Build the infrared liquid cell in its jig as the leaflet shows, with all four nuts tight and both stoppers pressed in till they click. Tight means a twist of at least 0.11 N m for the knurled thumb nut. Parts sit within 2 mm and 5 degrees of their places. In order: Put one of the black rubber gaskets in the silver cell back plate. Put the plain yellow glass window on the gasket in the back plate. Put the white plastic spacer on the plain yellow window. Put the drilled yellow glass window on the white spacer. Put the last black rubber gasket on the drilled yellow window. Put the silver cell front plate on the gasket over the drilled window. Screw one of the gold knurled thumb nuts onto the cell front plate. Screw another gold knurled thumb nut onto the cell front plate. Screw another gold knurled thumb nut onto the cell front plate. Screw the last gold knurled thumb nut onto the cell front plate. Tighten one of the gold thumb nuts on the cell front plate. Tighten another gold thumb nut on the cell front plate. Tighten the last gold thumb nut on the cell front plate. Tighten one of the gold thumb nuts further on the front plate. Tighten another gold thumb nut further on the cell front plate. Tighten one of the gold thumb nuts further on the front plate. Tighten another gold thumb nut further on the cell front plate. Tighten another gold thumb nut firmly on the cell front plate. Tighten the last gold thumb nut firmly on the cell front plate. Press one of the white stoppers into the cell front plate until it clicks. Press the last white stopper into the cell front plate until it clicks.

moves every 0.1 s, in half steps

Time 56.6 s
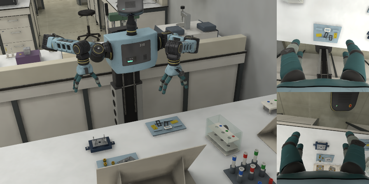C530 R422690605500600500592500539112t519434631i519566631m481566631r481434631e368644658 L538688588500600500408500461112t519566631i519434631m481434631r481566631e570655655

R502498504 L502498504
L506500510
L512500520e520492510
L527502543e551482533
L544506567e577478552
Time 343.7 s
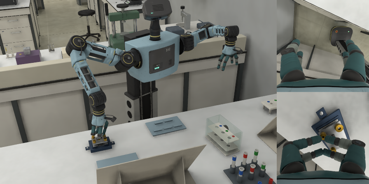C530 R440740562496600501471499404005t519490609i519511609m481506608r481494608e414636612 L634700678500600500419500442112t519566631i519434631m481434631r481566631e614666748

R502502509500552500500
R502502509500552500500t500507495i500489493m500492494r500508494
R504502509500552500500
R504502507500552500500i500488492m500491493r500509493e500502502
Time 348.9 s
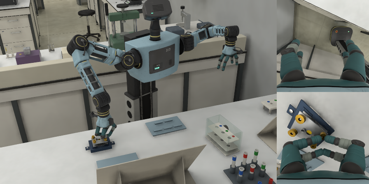C530 R449740557503600498553500585005t519490609i519511609m481505607r481495607e418633605 L634700678500600500419500442112t519566631i519434631m481434631r481566631e614667748

hold
hold
hold
hold
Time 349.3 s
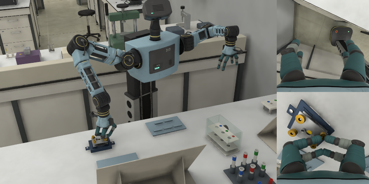C530 R449740557503600498553500585005t519490609i519511609m481505607r481495607e418633606 L634700678500600500419500442112t519566631i519434631m481434631r481566631e614667748

hold
hold
Rt500510492i500486488m500489490r500511490
Rt500504497i500494496m500495496r500505496
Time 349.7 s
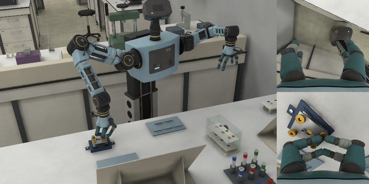C530 R449740557503600498553500585005t519490609i519511609m481505607r481495607e418633606 L634700678500600500419500442112t519566631i519434631m481434631r481566631e614667748

Rt500499500i500501500m500501500r500499500
R500500502498498500500t500497500i500503500m500503500r500497500
R500492502498494500500t500495500i500505500m500505500r500495500
R502486500500486500500t500494500m500507500r500493500
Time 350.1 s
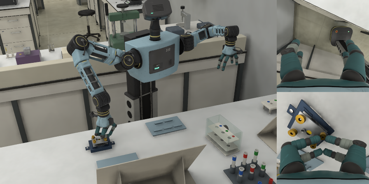C530 R449740558503600498552501586011t519487609i519514609m481509608r481491608e418633606 L634700678500600500419500442112t519566631i519434631m481434631r481566631e614667748

R505486495500464500500t500497500i500502500m500507501r500494501
R509490488500436500500r500495501
R513496483500408500500
R514498479500390500500
